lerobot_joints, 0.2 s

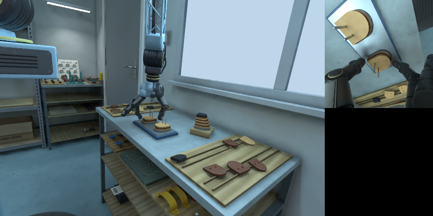R joints 16 44 20 128 -48 10 -102, 561 48 54, 5 11 -99, -85 53 2, 75, tips 0 -50 175, 30 124 157, 0 48 178, -30 123 158. Torso joints 554. Base. Camera 134 -631 307, 57 78 -25, 81 -58 7
{"j1.pos": 15.6, "j2.pos": 44.2, "j3.pos": 20.0, "j4.pos": 128.2, "j5.pos": -47.7, "j6.pos": 9.8, "j7.pos": -101.9, "grip.pos": 49, "thumb_x.pos": 0.0, "thumb_y.pos": -50.2, "thumb_z.pos": 175.5, "index_x.pos": 30.3, "index_y.pos": 124.2, "index_z.pos": 157.5, "middle_x.pos": 0.0, "middle_y.pos": 47.7, "middle_z.pos": 178.1, "ring_x.pos": -30.3, "ring_y.pos": 123.5, "ring_z.pos": 157.9, "t1.pos": 554.3, "forward.pos": 0.0, "left.pos": 0.0, "turn_left.pos": 0.0}

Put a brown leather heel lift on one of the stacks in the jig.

{"j1.pos": 15.8, "j2.pos": 44.1, "j3.pos": 20.1, "j4.pos": 128.2, "j5.pos": -47.7, "j6.pos": 9.8, "j7.pos": -102.0, "grip.pos": 50, "thumb_x.pos": 0.0, "thumb_y.pos": -50.6, "thumb_z.pos": 175.5, "index_x.pos": 30.3, "index_y.pos": 124.7, "index_z.pos": 156.7, "middle_x.pos": 0.0, "middle_y.pos": 48.6, "middle_z.pos": 178.1, "ring_x.pos": -30.3, "ring_y.pos": 123.8, "ring_z.pos": 157.8, "t1.pos": 554.3, "forward.pos": 0.0, "left.pos": 0.0, "turn_left.pos": 0.0}
